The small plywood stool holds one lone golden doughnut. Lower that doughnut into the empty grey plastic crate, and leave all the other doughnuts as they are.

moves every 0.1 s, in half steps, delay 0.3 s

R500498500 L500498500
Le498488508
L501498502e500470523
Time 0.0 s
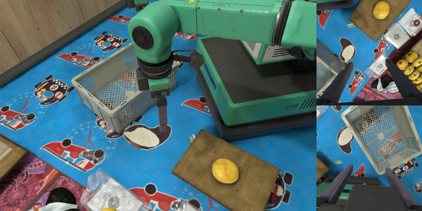C549 R482612427500600500483500599080e510572490 L495614340500600500516500401080e567548321

Le501458535
Le498456539
Le496456543
L504502500500504500500
R501500502 L509506499500508500500
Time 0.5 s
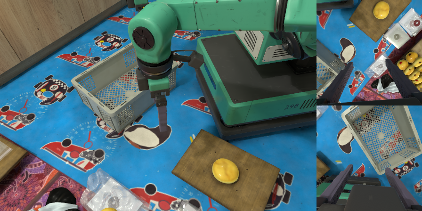C549 R481612427500600500483500599080e510572490 L495614340500600500516500401080e567540328

L515510498500512500500
L521514499500514500500e515514479
L523518500500518500500e517512482
L525520499500522500500e517506489
L529522498498524501500e520506487
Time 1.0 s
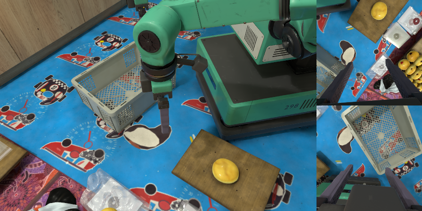C549 R482612427500600500483500599080e510572490 L498616339500600500508500400080e569539328

L533524496500526500500e524512482
L535528495500530500500
L537532496500532500500
L540532496500532500500
L541534494499534498500
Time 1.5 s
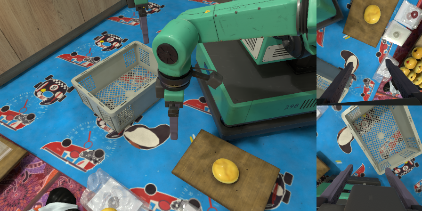C549 R482612427500600500483500599080e510572490 L506624338500600500483500401080e576542323

L543534494497534499500
L546534495498534501500
L543532494500534500500e531512493
L542530495499534498500
L536526497499528498500
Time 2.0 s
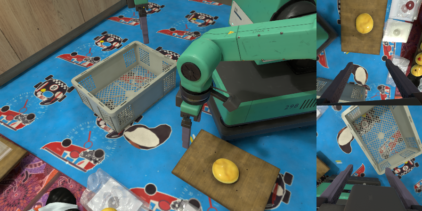C549 R482612427500600500483500599080e510572490 L517633337499600500452500412080e585548318

L531520500500522500500e509480515
L528518499499520498500e478416563
L524516497499520498500e446386602
L514510496500514500500e452426582
L505502497e479474534
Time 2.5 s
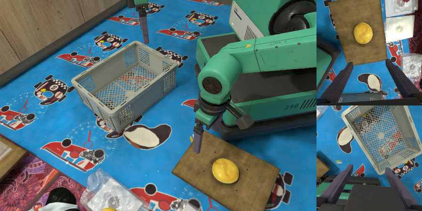C549 R482612427500600500483500599080e510572490 L527641336500600500431500427080e588540324

Le494496506
L500498500
hold
hold
hold
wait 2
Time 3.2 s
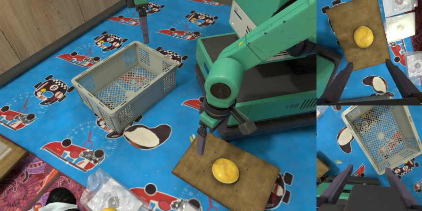C549 R482612427500600500483500599080e510572490 L528642336500600500427500432080e582531335

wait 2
L503498501499500498500
L507502500500500496500e503512486
L512508500503500493500e507524470
L516512499504498491500e508532460
L518514496500498488500e508542453
L520518495499498487500e511554449
L519520493496496486500e508566445
L518524491493496485500e508578445
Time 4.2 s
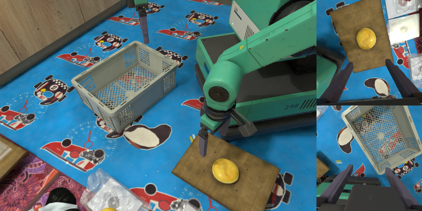C549 R482612427500600500483500599080e510572490 L531644335507600502428506431080e584538326

L517526489492494486500e508588448
L515526486491492489500e510596456
L510526486488492491500e510600463
L508526490486490492500e506604472
L506524491484488493500e501600483
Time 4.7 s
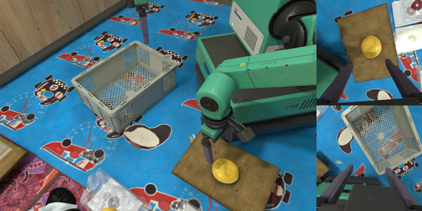C549 R481612427500600500483500599080e510572490 L536651333520598498432512428080e587560312

L506522491485486495500e500596493
L506518494486486497500e503588501
L503514498487488498500e501580506
L504510500489488497500e501568509
L504508500492490498500e501552509
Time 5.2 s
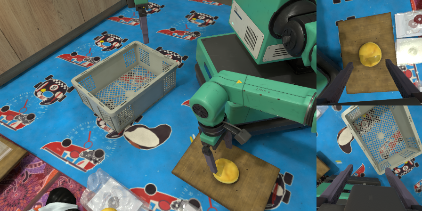C549 R482612427500600500483500599080e510572490 L538658330527596488442506419080e589586308

L503504501493494500500
hold
hold
hold
L500500500
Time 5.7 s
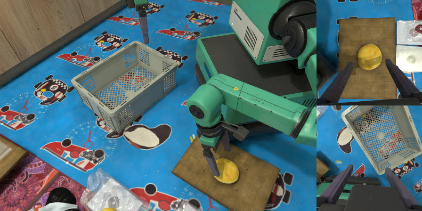C549 R482612427500600500483500599080e510572490 L539661330529594483449500414080e589597310

L502504499
L503508498500502500500
L505510497
L504510495500502500500
L502510496
L502508499
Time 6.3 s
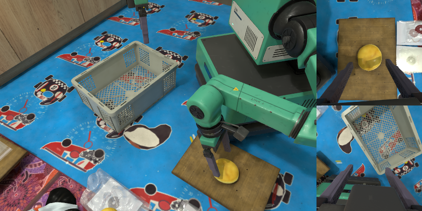C549 R482612427500600500483500599080e510572490 L539662330529594483448500414080e589597310

L504508500
L503510498
L503510498
L503508498
L503508498
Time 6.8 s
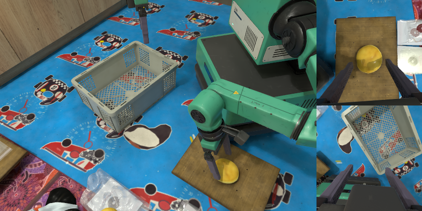C549 R482612427500600500483500599080e510572490 L540665329529594482448500415080e589596310

L503508498
L503508498
L503508498
L503508498
L503508498
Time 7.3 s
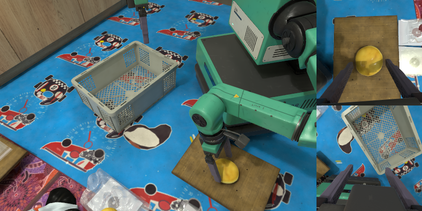C549 R482612427500600500483500599080e510572490 L540668328529594483448500415080e590596310

L503510498
L503510498
L504508500
L504508500
L503510498
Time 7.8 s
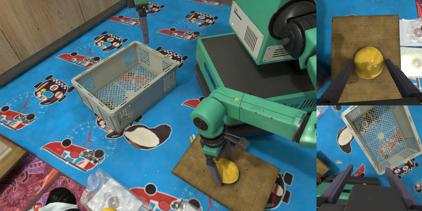C549 R482612427500600500483500599080e510572490 L541671328529594483448500415080e590596310

L503510498
L502508499
L502504499
hold
hold
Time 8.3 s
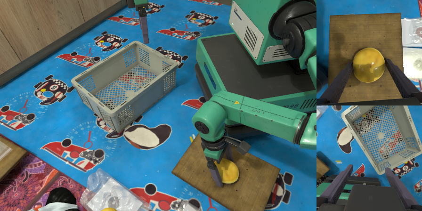C549 R482612427500600500483500599080e510572490 L542674327529594483448500415080e591597310

hold
L501498502500500500497
hold
L500498500
L500498500500500500497
hold
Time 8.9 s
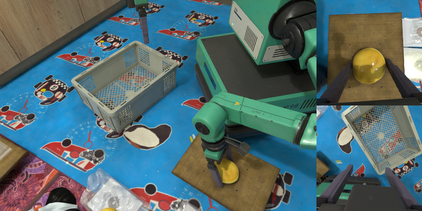C549 R482612427500600500483500599080e510572490 L542674327529594483448500415077e591597310

L500498500498500501497
hold
L500498500500500500497
hold
L502498499500500500497
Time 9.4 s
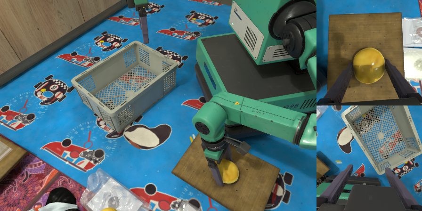C549 R482612427500600500483500599080e510572490 L542674327529594482448500415071e591597310

hold
L500500500500500500497
hold
L500498500500500500497
hold
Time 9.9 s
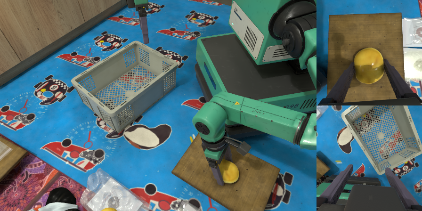C549 R482612427500600500483500599080e510572490 L542675327529594482448500415063e591597310

L500498500500500500497
hold
L500498500500500500497
hold
L501498502498500501497
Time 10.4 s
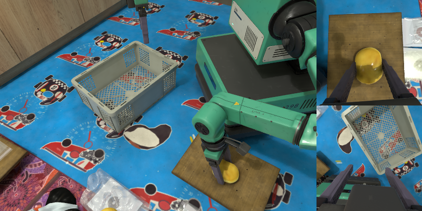C549 R482612427500600500483500599080e510572490 L542674327529594483448501415058e591598310

hold
L502498499500500500497
hold
L500500500500500500497
hold
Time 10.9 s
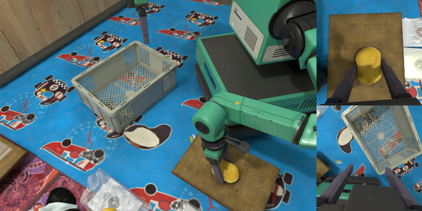C549 R482612427500600500483500599080e510572490 L542674327529594482448500415052e591597310

L500498500500500500497
hold
L500498500500500500497
hold
L502498499500500500497
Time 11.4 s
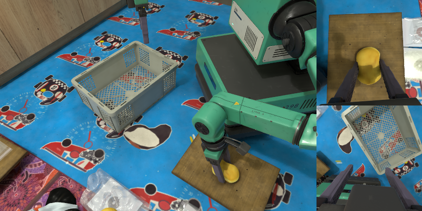C549 R482612427500600500483500599080e510572490 L542674327529594482448500415047e591598310

hold
L500498500500500500497
hold
L501500502498500501497
hold
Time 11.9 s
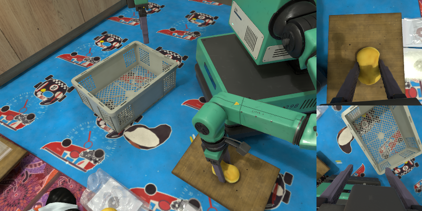C549 R482612427500600500483500599080e510572490 L542674327530594482448501415041e591598310

L500498500500500500497
hold
L500498500500500500497
hold
L500498500500500500497
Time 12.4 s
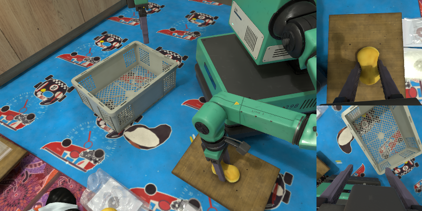C549 R482612427500600500483500599080e510572490 L542674327530594482448500415038e591598310

hold
L502498499500500500497
hold
L500498500500500500497
hold
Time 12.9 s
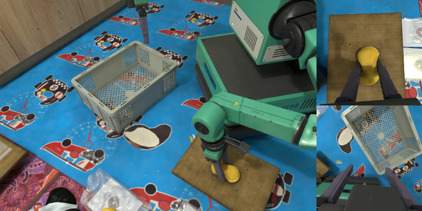C549 R482612427500600500483500599080e510572490 L542674327530594482448500415033e591598310

L501500502500500500497
hold
L500498500500500500497
hold
hold
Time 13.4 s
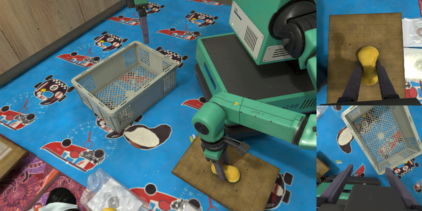C549 R482612427500600500483500599080e510572490 L542675327530594482448500415030e591598310

L500498500498500501497
hold
hold
L502500499500500500529
hold
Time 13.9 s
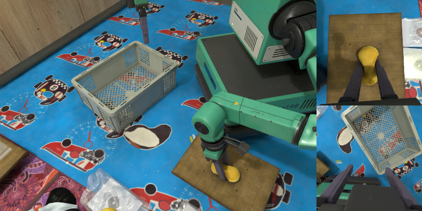C549 R482612427500600500483500599080e510572490 L542674327530594482448500415027e591598310

L500498500
hold
hold
hold
hold
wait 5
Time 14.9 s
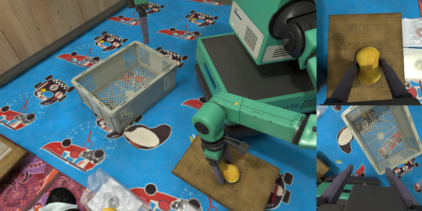C549 R482612427500600500483500599080e510572490 L542674327530594482448500415056e591598310

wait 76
L500498500500500500497
hold
hold
L503498501500500500497
hold
L500498500501500502497
hold
L500498500500500500497
hold
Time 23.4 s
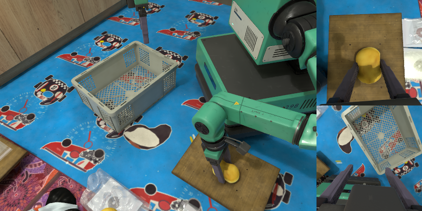C549 R482612427500600500483500599080e510572490 L543674327530594482448500415048e591597310

L500500500500500500497
hold
L500498500500500500497
hold
L500498500500500500497
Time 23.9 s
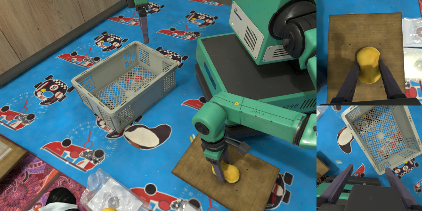C549 R482612427500600500483500599080e510572490 L542675327529594482448500415043e591598310

hold
hold
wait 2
L501492502498502501500
L498484501
L496476500500504500500
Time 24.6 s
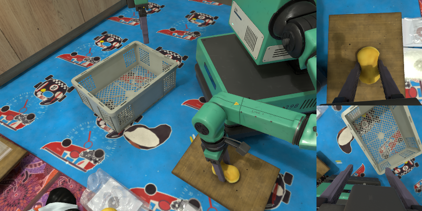C549 R482612427500600500483500599080e510572490 L542674327530594483448501415039e591598310

L496468500500504500500
L497466502500504500500
L497468502500504500500
L496474500500504500500
L497480499
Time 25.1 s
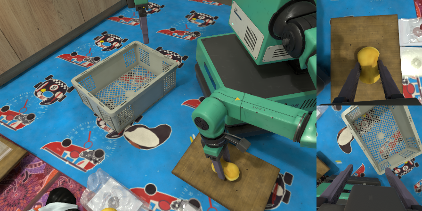C549 R482612427500600500483500599080e510572490 L541670327529594481446500416039e590594309

hold
L500496500
hold
hold
R500498507 L496494500500504500500
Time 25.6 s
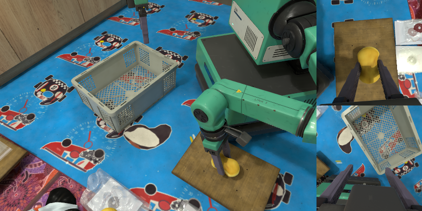C549 R482612427500600500483500599080e510572490 L541664328528594481443500418039e589591309

R497498514500502500500 L491488501500508500500
R497498518 L484484501500512500500
R498498523500504500500 L476480503500518500500
R495498526 L470476505498524501500
R495498529500504500500 L466472507498526501500e475530509
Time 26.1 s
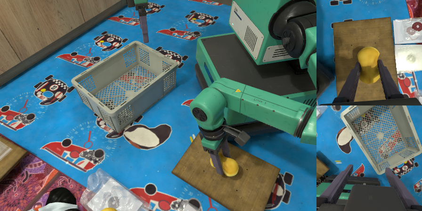C549 R481612429500600500484500599080e511572492 L539662328527594480440500420039e589595309

R495498534500504500500 L462472507500530500500e468518506
R495496538500504500500 L459472509500532500500e464514506
R493496542500506500500 L457474510500534500500e463506504
R492496545500506500500 L456476513498534501500e462496503
R493496546500506500500 L456480516498534501500e462494503
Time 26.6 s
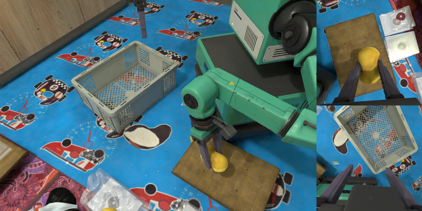C549 R480612437500600500488500599080e514573498 L529656329521594473422500437039e582603312

R493494546500506500500 L457484517500534500500e463494504
R491494550501508502500 L459488521500534500500e464498506
R491496553501508502500 L459490525501534502500e468502508
R491498553500506500500 L460494527501532502500e469502510
R492498552500506500500 L460496527501532502500e469500510
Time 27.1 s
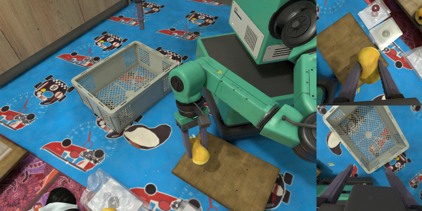C549 R477611450500600500494500600080e519573506 L517651333512594467406500466039e571602313

R494496551500508500500 L460498530501534502500e469498510
R491494550500508500500 L461498531500534500500e468492508
R492494547500506500500 L462498530500532500500e469486507
R492494545502506499500 L465498531501532502500e473490510
R491496543503506501500 L463498532501534502500e475488509
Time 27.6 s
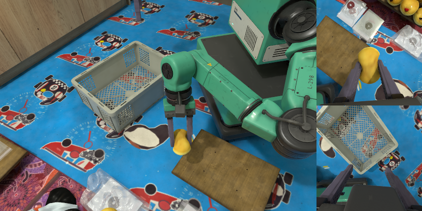C549 R475610464500600499501501600080e524574512 L506650341501594466400500498039e562601316

R491498539501504502500 L463498535501534502500
R493498535500504500500 L464498537501532502500
R496498531500504500500 L465498538503534501500
R496498528500504500500 L466498540502534499500
R496498524500504500500 L469498541501534502500
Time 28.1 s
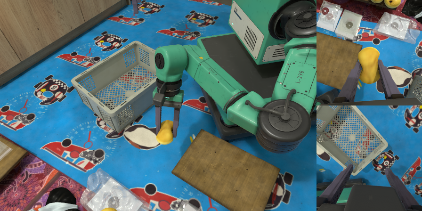C549 R472610476500600499506501600080e528575516 L495650350490594467404500529039e554600319

R497498518 L470498542501534502500
R500496514501502502500 L470498542501534502500
R498498508 L471498544500534500500
R499498503 L473496547500534500500
L474496549501534502500
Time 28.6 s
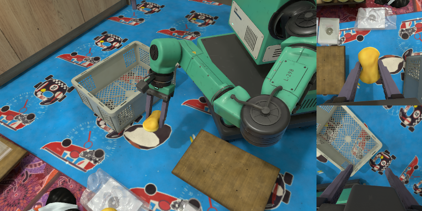C549 R471610483500600499509501600080e529575517 L486649362481594473419501559039e547601324

R502498499 L474496549501536502500
L476496553501536502500
L477496554499536503500
L480496555499536503500
L481496557501536502500
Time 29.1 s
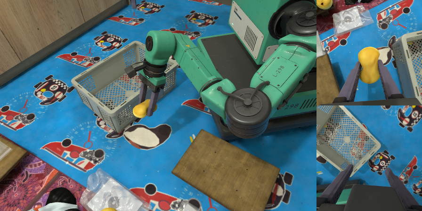C549 R471610484500600500509500600080e529575517 L479649374474594479440501580039e542601329

L481496557500536504500
L482494558500536504500
L482494563499536503500
L484496562499536503500
L486496561502536503500
